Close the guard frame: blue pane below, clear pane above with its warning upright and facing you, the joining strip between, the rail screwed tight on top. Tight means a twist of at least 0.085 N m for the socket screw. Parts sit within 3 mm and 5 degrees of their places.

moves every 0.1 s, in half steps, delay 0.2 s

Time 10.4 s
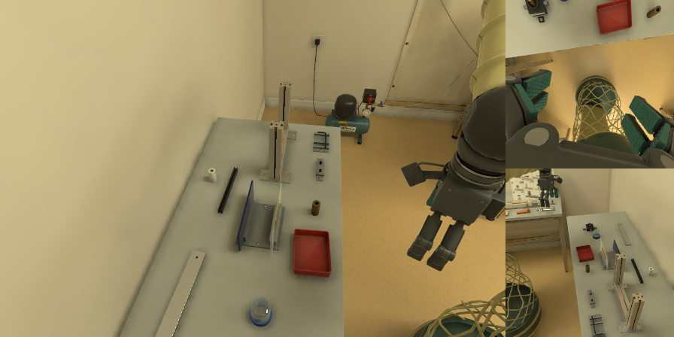C545 R573615324500600500557500582112e632536427

hold
B505500504
B516500515
B530501529
R492504501 B543502542
B551502548
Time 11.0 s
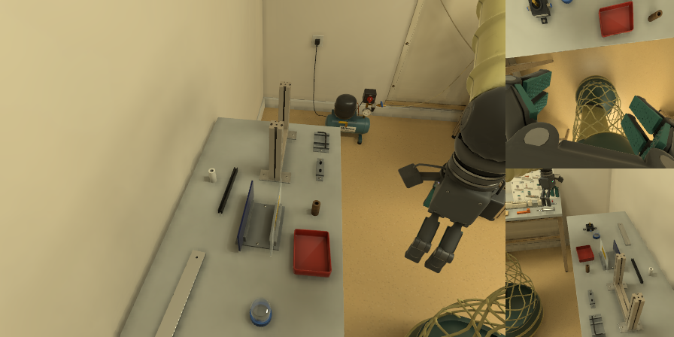C545 R570614323499600500555500584112e627536427

B554502550
B551502548
B543502541
B530501528
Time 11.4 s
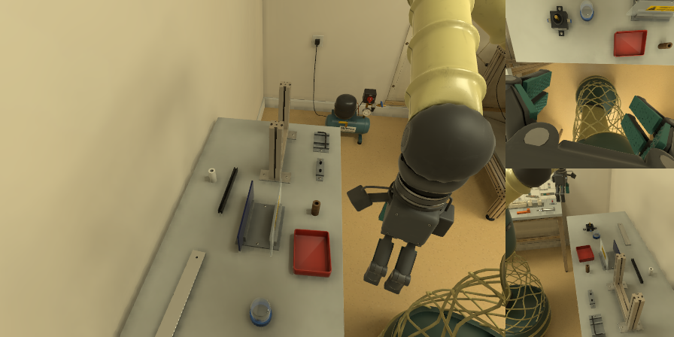C545 R549615315500600500542500591112e594536426

B515500512
R507496502
hold
hold
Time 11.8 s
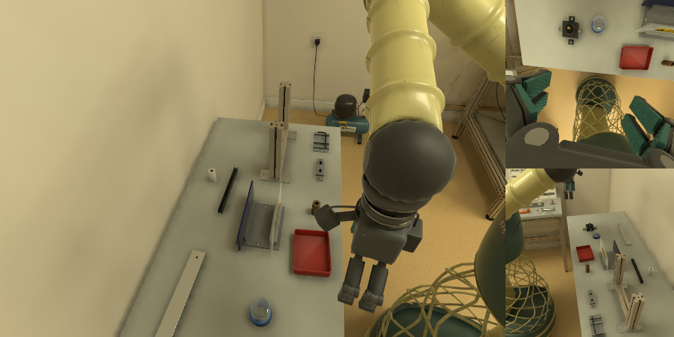C545 R540615310501600500536500593112e573536423

hold
R490504519500508500500
R480508539500516500500
R463520562500526500500
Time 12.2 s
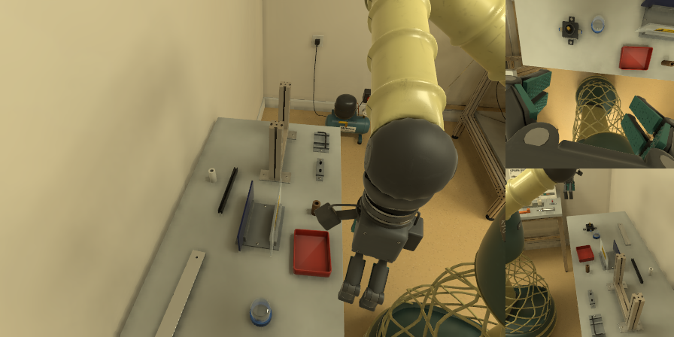C545 R540615310500600500536500593112e573536424

R451532577500532500460
R447536585500536500460
R450534586500538500460
R447536583500538500460
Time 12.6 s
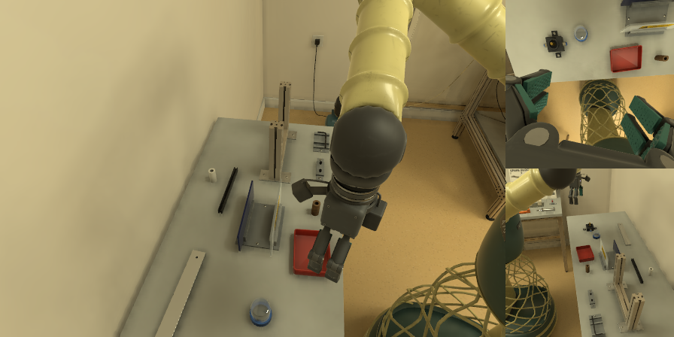C545 R531620324500600500555500584107e576538432

R442540582501536502460
R444540581501536502468
R450540581500536500500
R451540583502538499500
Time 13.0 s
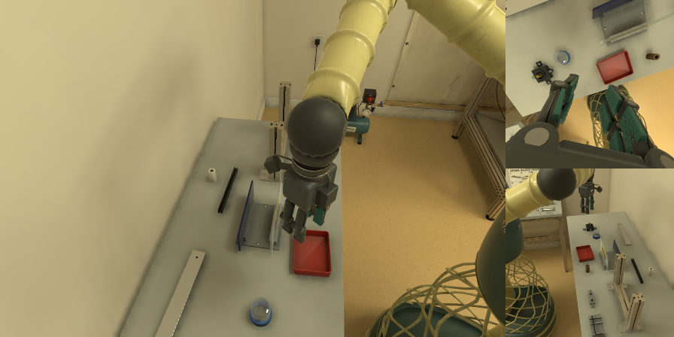C545 R520628342500600499575500566035e579542443

R451542583503538501500
R450544581501536502500
R452546579501536502500
R453548576501536502500
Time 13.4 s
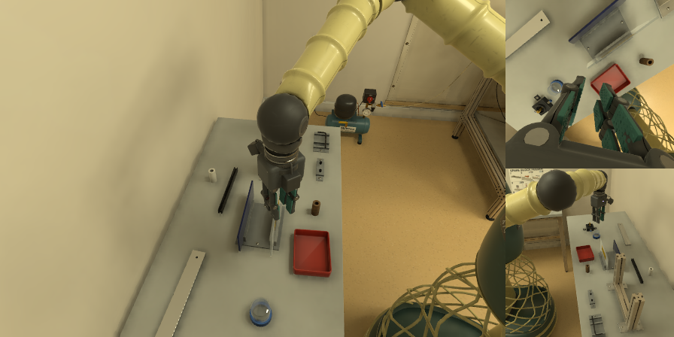C545 R509637360500600500591500542026e581547450

R454548574500536500500
R456552573500538500500
R460558572503536501500
R460564567503536501500
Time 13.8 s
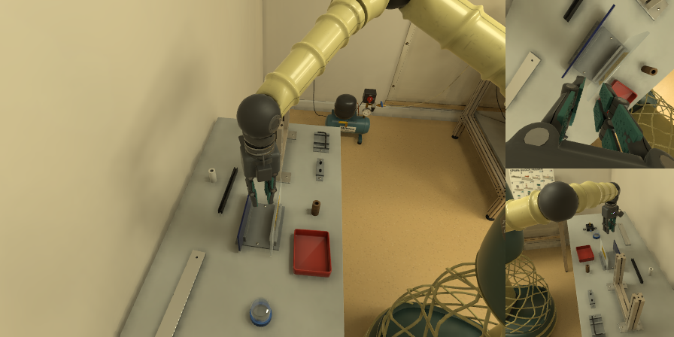C545 R499648377501600499599500516026e582553456

R462570560501536502500e489530506
R470566542501530502500
R481556524501522502500
R491542505
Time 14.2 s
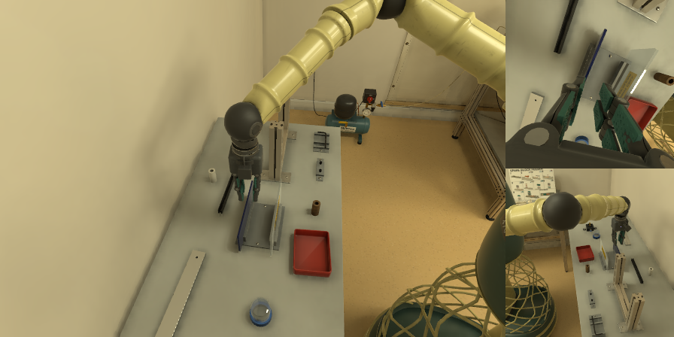C545 R491662391500600499599500489026e581560459

R497530499
R499516498500500500500
hold
hold
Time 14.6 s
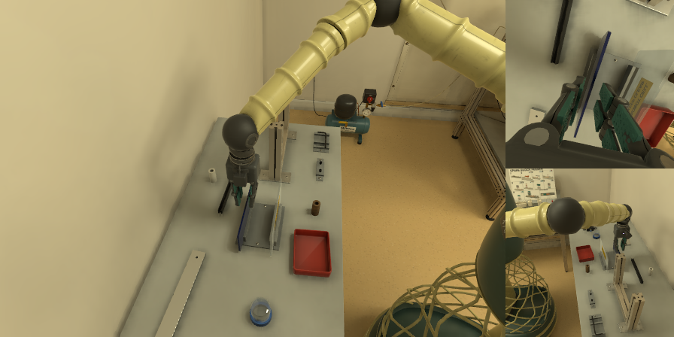C545 R489671393500600500598500482026e578564458

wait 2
R500520500
R503542501
R503552501
R501544502501500502500
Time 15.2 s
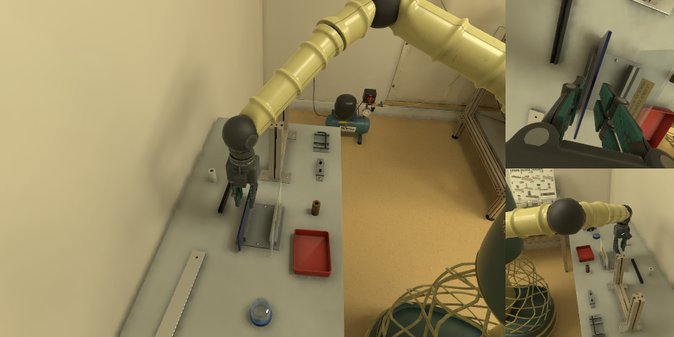C545 R489672393500600499598500482026e578566458

R501528502
hold
hold
R499498498500500500474
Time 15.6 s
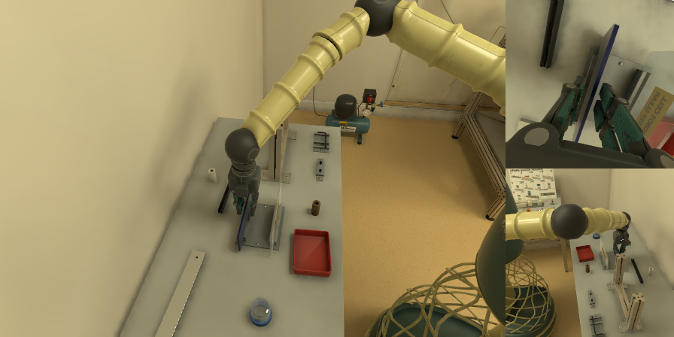C545 R489682394500600500598500482026e576570458

hold
hold
hold
hold
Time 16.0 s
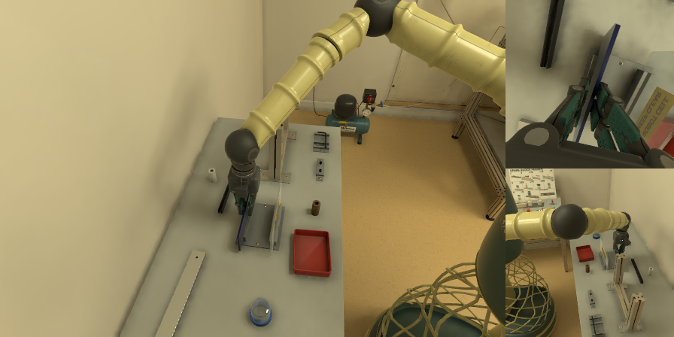C545 R489682394500600500598500482004e576570458

hold
R501476497
R501452497
R499428498
R497422499
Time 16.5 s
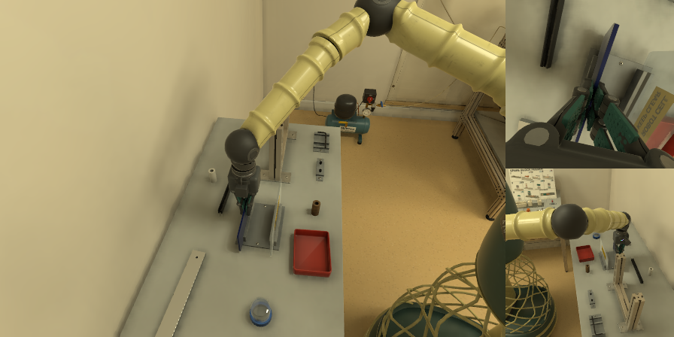C545 R489680393500600500598500482004e576569458

R497430499
R502448499
R502472499
hold
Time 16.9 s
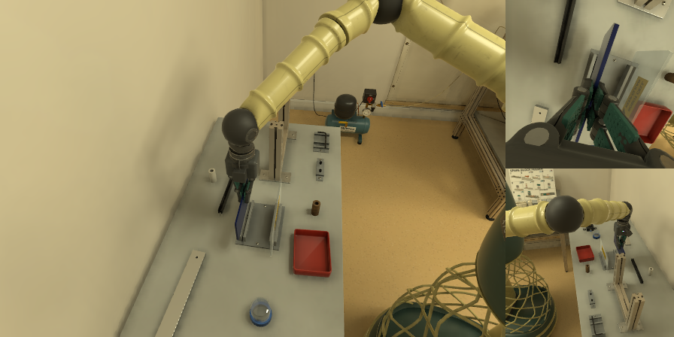C545 R489665393499600500598501482004e579562459

hold
R499500498
R500494500
R501468502
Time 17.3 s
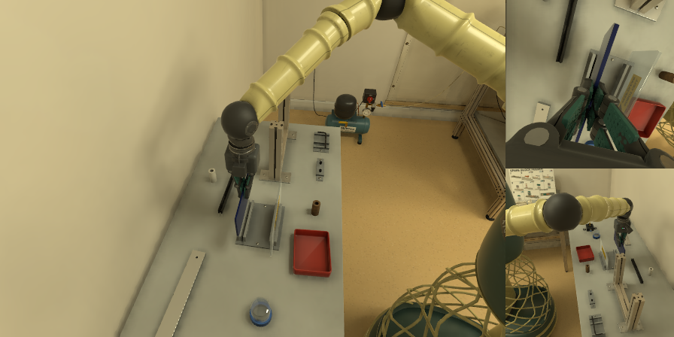C545 R489662393500600500598500482004e580560459

R501440508
R507414519
R513402531
R519400546
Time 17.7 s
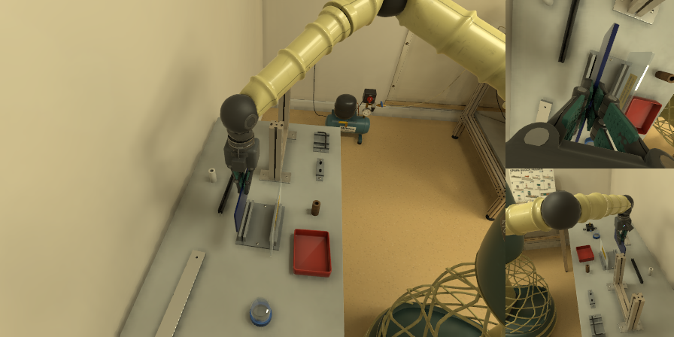C545 R489655394499600500598501482004e582557459

R521406554
R524410562
R528416567
R530424572
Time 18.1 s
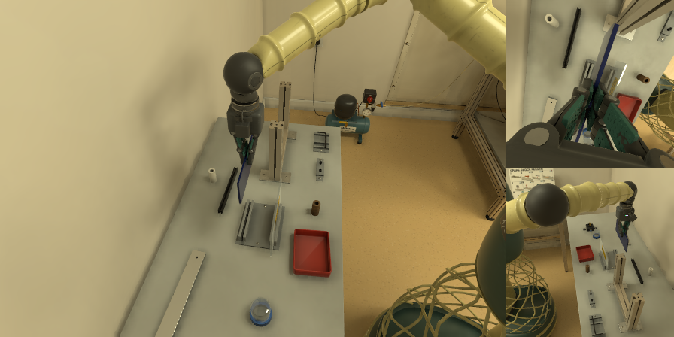C545 R493635403499600500598501482004e593549465

R530432578
R531444587
R532452590
R536460595
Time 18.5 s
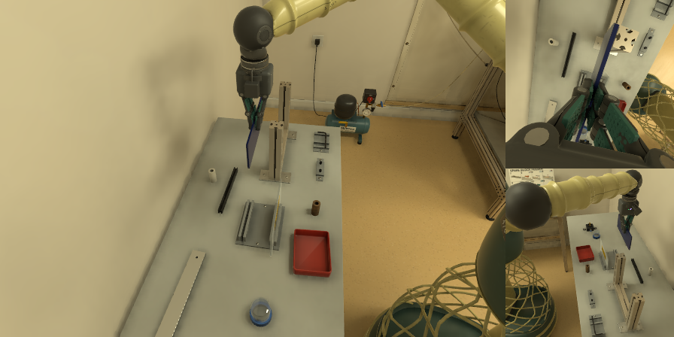C545 R499618418499600499598501482004e606544472

R537468597
R537474597
R534478596501500502500
R534488596
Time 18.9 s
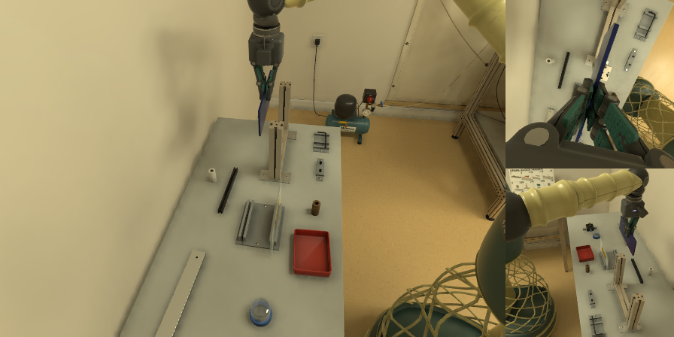C545 R506610438499600499598501482004e619545481

R536502595
R534524590
R530544578
R520556550
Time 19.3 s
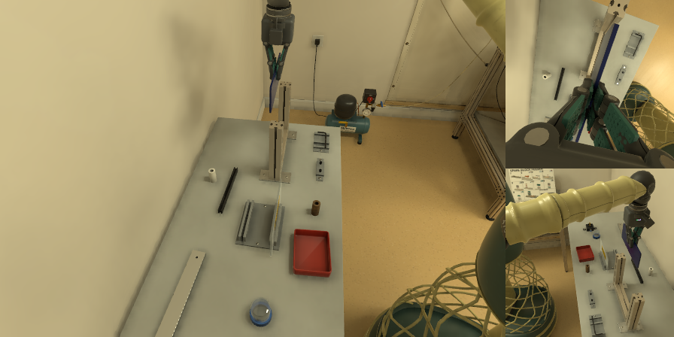C545 R514607459498600499598502482004e632548489

R511558524
R502548506
R500534500
R501516497
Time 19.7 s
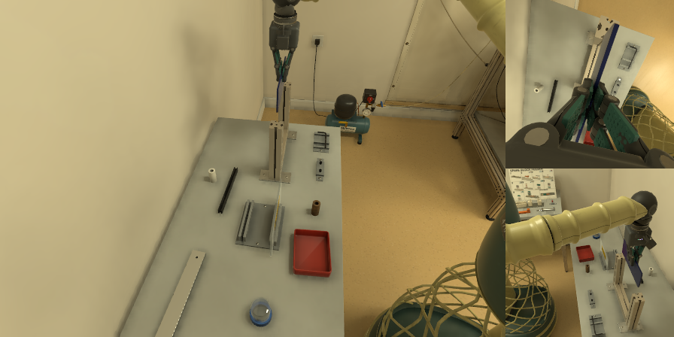C545 R519618471499600499598501482004e637555494

hold
hold
R499498498
hold
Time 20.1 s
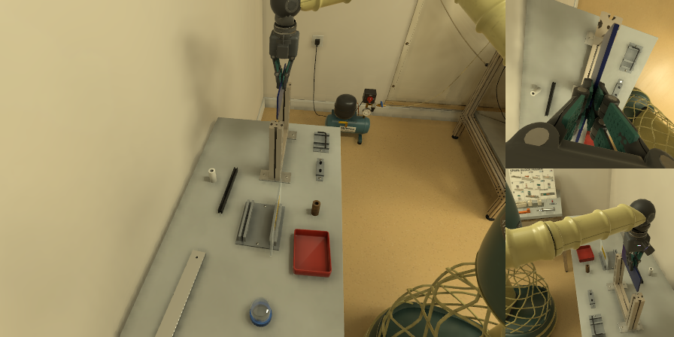C545 R519623472498600500598501482004e637556495

hold
R502504499
R503510501
R503518501
R500520500
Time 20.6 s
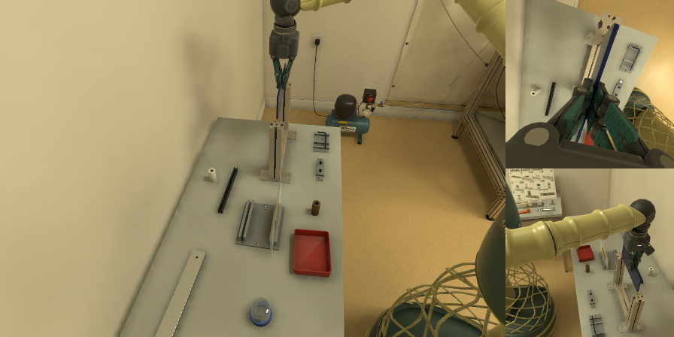C545 R519624472498600500598501482004e637556495

R499512498
R499502498
hold
hold
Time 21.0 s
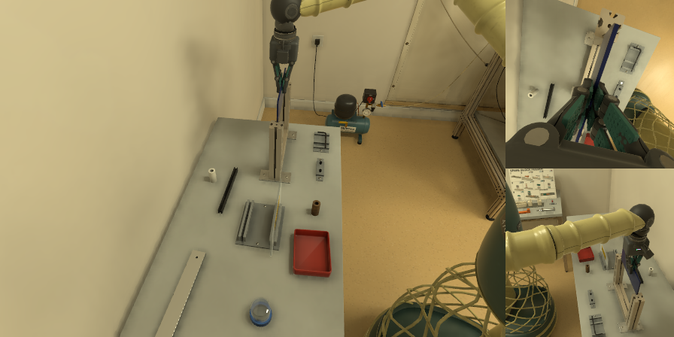C545 R519627472499600500598501482004e637558495

hold
hold
R499520498
R499546498
R500570500
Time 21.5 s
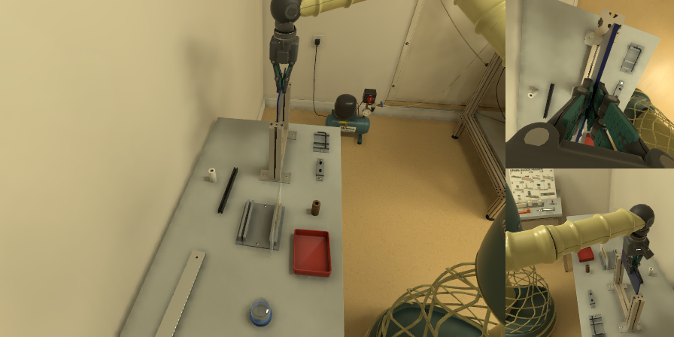C545 R519627472499600500598501482004e637558495

R501580502502502499500
R501584502
R500582500500500500500
R500586500
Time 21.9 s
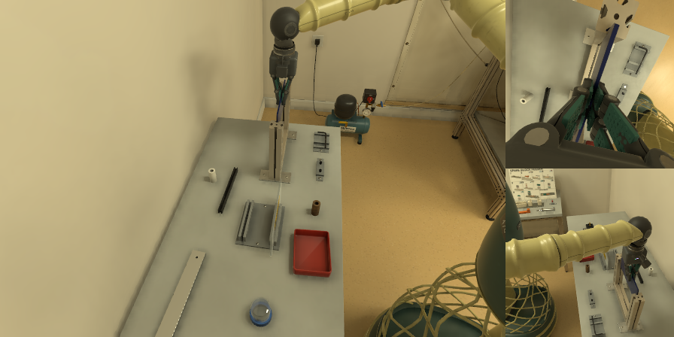C545 R519641472499600500598501482004e636562496

R499588498
R499580498
R501568496
R501550497
